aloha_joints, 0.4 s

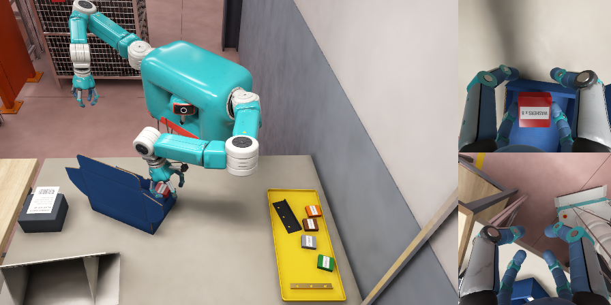R joints 81 106 -68 144 102 -78 -63, 296 -354 166, 13 0 -99, -49 87 -7, 39, tips 0 -26 123, 27 0 123, 0 26 123, -26 0 123. L joints 93 56 -81 111 -78 99 141, 396 226 139, -11 26 -96, 39 90 20, 61, tips 0 36 123, 36 0 123, 0 -38 123, -38 0 123. Torso joints 436. Base. Camera 912 790 1061, -60 -40 -70, -60 79 7
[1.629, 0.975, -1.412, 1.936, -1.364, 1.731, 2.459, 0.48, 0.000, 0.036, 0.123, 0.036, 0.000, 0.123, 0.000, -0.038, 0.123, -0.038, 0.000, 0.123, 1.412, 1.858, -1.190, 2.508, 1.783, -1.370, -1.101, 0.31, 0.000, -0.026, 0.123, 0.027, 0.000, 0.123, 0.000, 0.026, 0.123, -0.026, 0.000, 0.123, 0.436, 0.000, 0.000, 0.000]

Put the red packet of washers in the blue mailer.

[1.693, 0.663, -1.420, 1.629, -1.381, 1.747, 2.367, 0.37, 0.000, 0.036, 0.123, 0.035, 0.000, 0.123, 0.000, -0.020, 0.119, -0.019, 0.000, 0.119, 1.414, 1.859, -1.189, 2.507, 1.787, -1.371, -1.103, 0.31, 0.000, -0.026, 0.123, 0.026, 0.000, 0.123, 0.000, 0.026, 0.123, -0.026, 0.000, 0.123, 0.435, 0.000, 0.000, 0.000]
